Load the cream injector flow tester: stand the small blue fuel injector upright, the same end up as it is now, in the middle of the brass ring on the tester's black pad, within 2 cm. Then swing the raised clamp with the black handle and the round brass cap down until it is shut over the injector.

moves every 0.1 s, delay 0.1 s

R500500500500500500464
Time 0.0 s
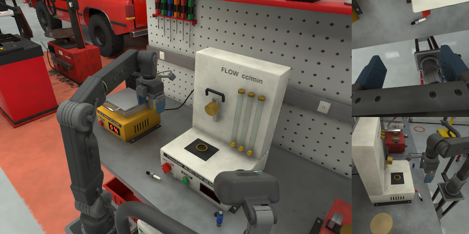C533 R474622455500600500573500432094

R501502498
R503505494
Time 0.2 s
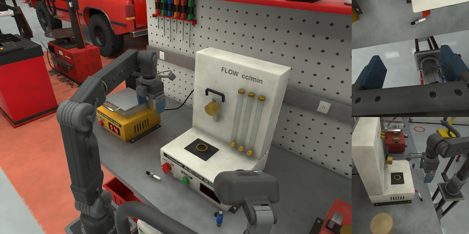C533 R475622454500600500573500432094

R508510487500501499500
R512515479501503498500
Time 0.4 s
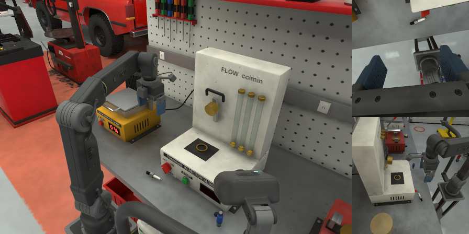C533 R476624452501600500573500431084

R518521471501506496500
R523525464502510493500
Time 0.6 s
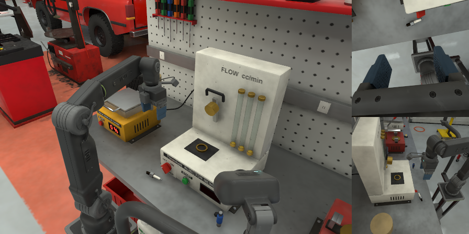C533 R479629446503600501570499428066

R525526462502513491500
R523525464502515490500
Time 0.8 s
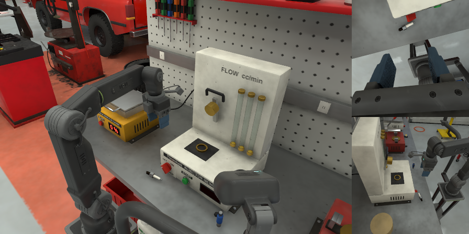C533 R485634438509600502563496422058

R522524467503516490500
R522524467503516489500
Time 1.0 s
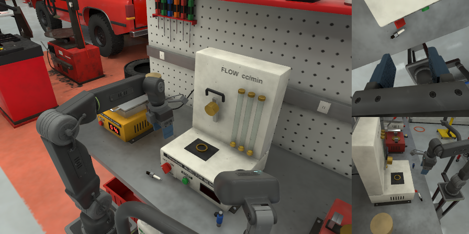C533 R489640431516599502553493415058

R522524467503516489500
R522524467502516489500
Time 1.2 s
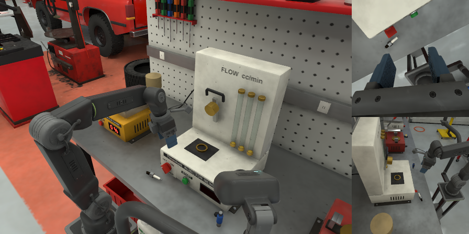C533 R494645424524597502542491410058

R522524466502517489500
R523524466503517489500
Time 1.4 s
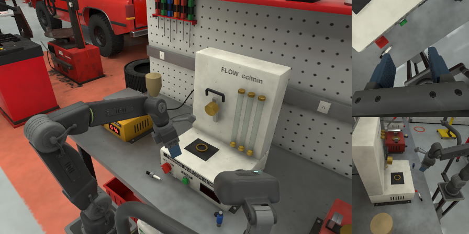C533 R497649419530595501534490406058

R523524467503516489500
R524525468503516489500
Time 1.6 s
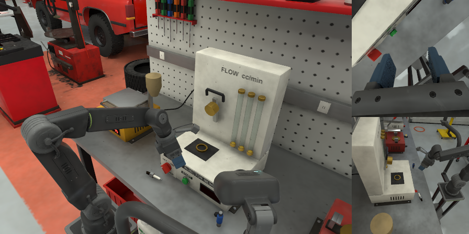C533 R502654411537593499521490403058

R524526469503516489500
R524526470503516489500
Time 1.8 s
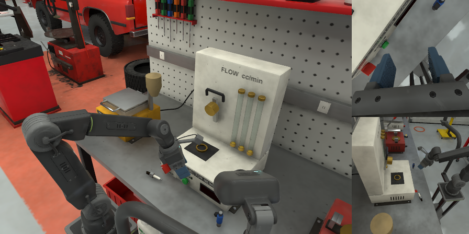C533 R507659404544590496509491401058

R524526471502517489500
R525525472502517488500
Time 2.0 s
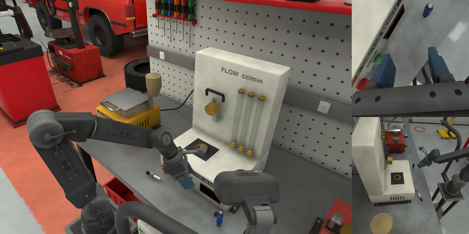C533 R513666396552585491493493400058

R524524476502515490500
R524523482502511492500
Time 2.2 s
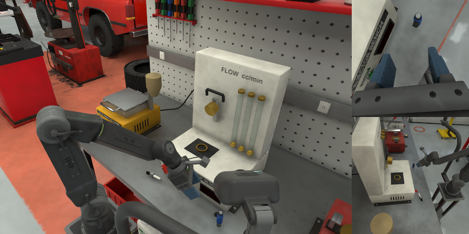C533 R516670392556582487484495401058

R524522486502509493500
R523524489502508494500
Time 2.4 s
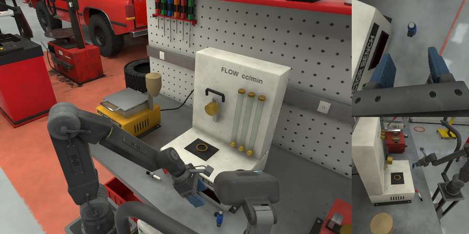C533 R521675388559579484477497403058

R521527492501506496500
R516524496501503498500
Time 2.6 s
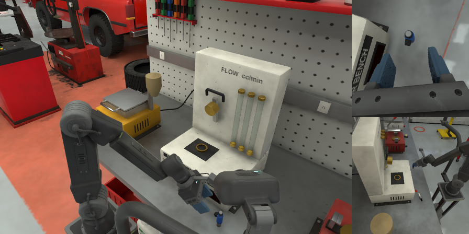C533 R527682386561577481471499404058

R510517498
R505509500
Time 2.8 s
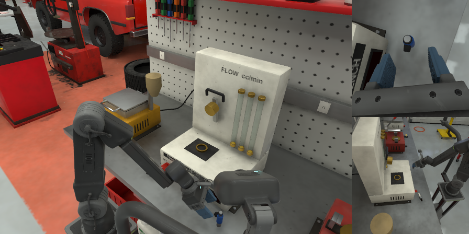C533 R529686385561577480470500405058

hold
hold
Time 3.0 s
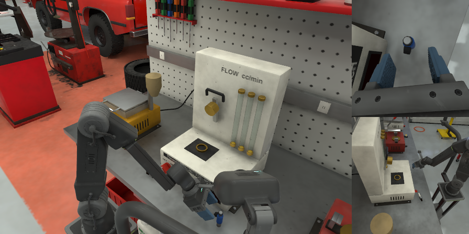C533 R530687385561577481470500405058

R503503499500500500496
R506508497
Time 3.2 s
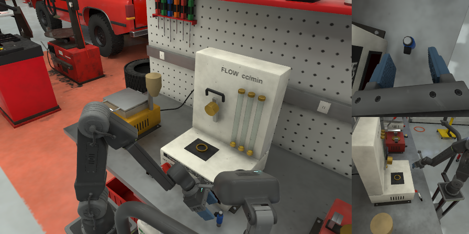C533 R530687385561577481470500405058

R511514496
R515518496500500500506
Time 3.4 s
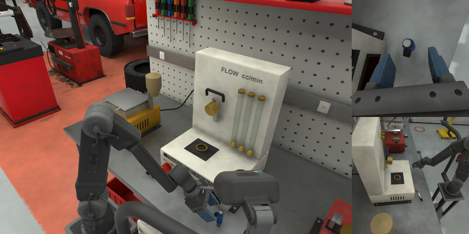C533 R532690384561577480470500405058

R517521496
R517521496
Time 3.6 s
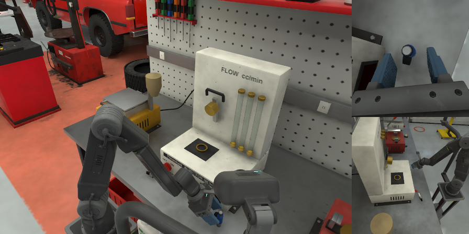C533 R535693384561577480470500405054

R513516497
R508511498
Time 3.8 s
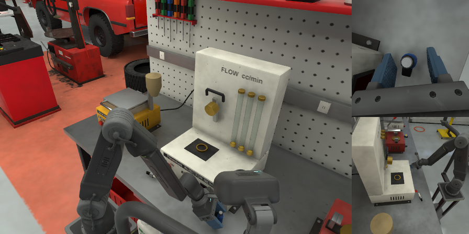C533 R538697383561577480470500405054

R504505499
hold
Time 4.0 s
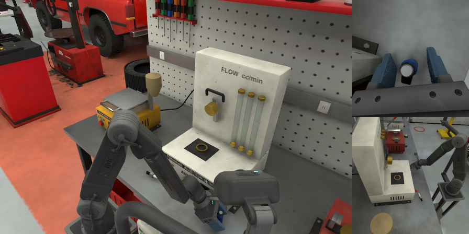C533 R540699382561577480470500405054

hold
R500500500500500500460
R500500500500500500460
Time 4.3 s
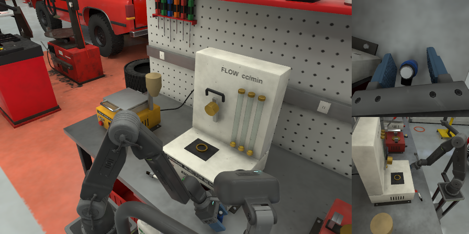C533 R540699382561577481470500405054

R500500500500500500460
R500500500500500500460
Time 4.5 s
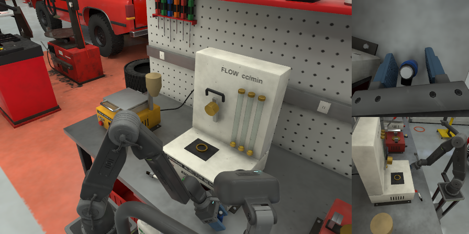C533 R540699382561577480470500405044

R500500500500500500460
hold
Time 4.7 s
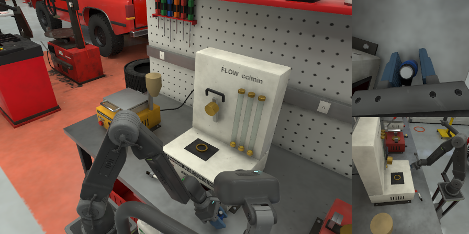C533 R540699382561577480470500405022

hold
hold
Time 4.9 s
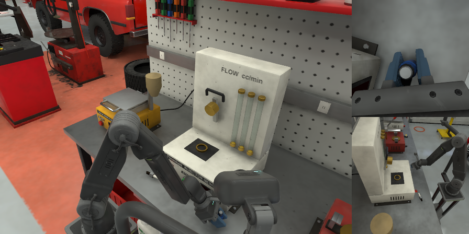C533 R540699382561577480470500405021

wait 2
R499495500
R498489501
R495480504500499500500
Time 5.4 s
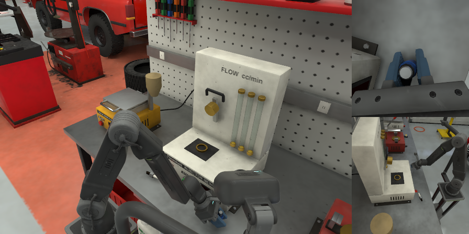C533 R539698382561577480470500405021

R492473506500498500500
R490466510500496500500
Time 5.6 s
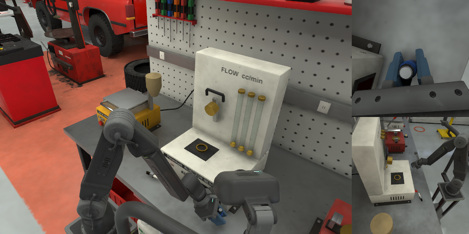C533 R538693383561577481471500404021

R488462513500495500500
R487462518500493500500
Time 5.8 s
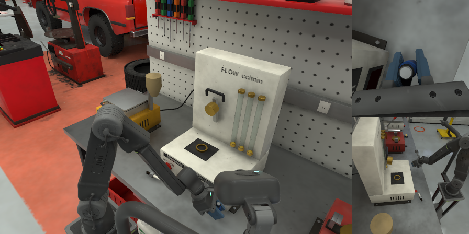C533 R537688385562577483473500404021

R488463522499492500500
R488465528499491500500
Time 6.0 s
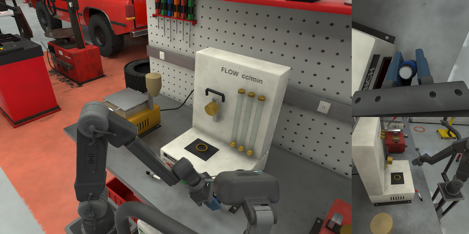C533 R533678390563577487479500402021

R488467535500489500500
R489472541500488500500
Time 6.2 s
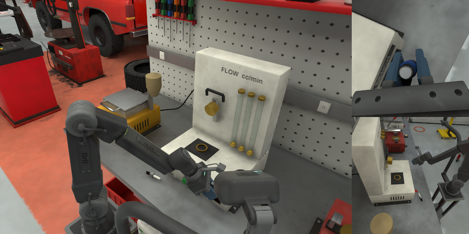C533 R532672394563576489484499401021

R491478546500488500500
R495484550500488500500
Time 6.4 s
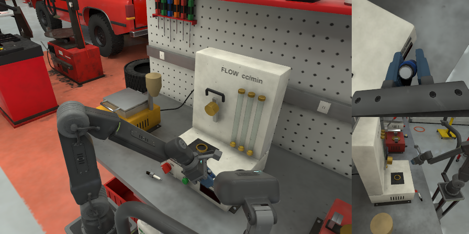C533 R529666403564576495493499400021

R498489552501488500500
R500494553501488501500
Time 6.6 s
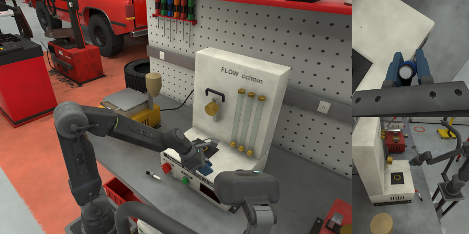C533 R528662413565576500501499400021

R501495554500489500500
R502497554500489500500
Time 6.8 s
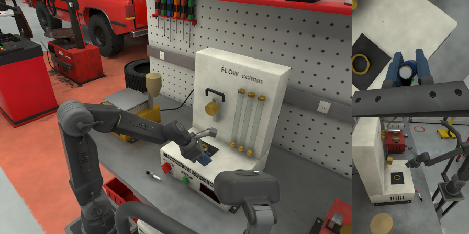C533 R528660425564577506510500400021

R501499553500490500500
R501502548500493500500
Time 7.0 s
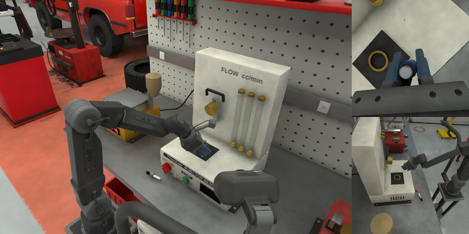C533 R529660439563577512519499402021

R501505540501496500500
R502507529501497500500
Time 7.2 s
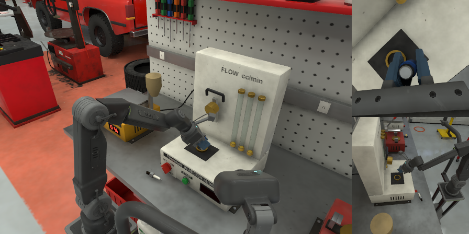C533 R529660449562577514523499403021

R501507517
R501506507
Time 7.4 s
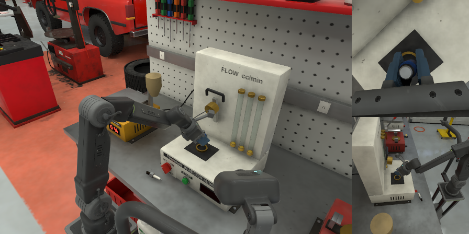C533 R529662453562577516525500403021

R500503502
hold
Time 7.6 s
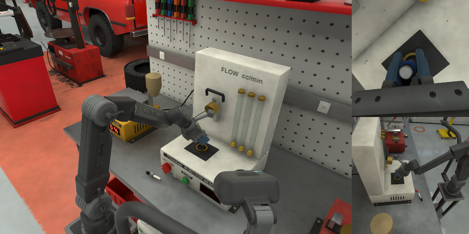C533 R530663455562577516526500403021

hold
R500501499
R500503499
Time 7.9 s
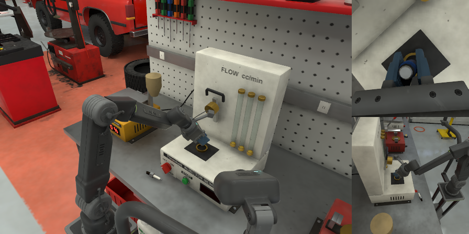C533 R529663455562577516526500403021

R500506499
R500508500
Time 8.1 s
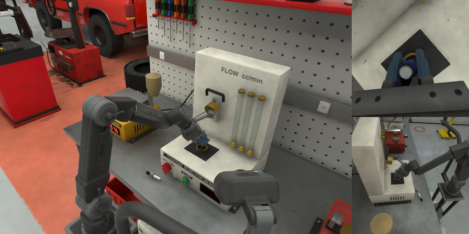C533 R529664455562577516526500403021

R500509500
R499509500
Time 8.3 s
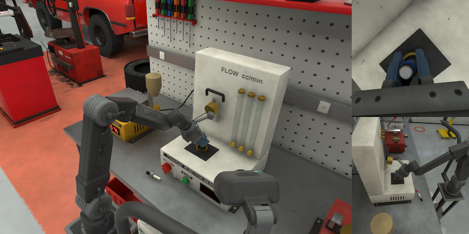C533 R529665455562577516525500403021

R499508500
R500505500
